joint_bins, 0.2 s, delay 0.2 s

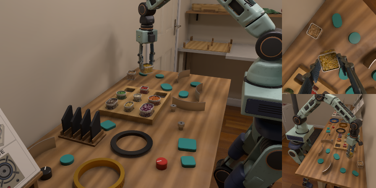R joints 7 43 -17 80 13 59 7, 585 -174 108, 0 0 -100, -55 -83 0, 53. Torso joints 405. Base. Camera 149 1008 496, 33 -85 -41, -93 -37 0

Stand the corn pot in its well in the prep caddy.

118 112 132 155 121 116 119 80 128 128 128 128
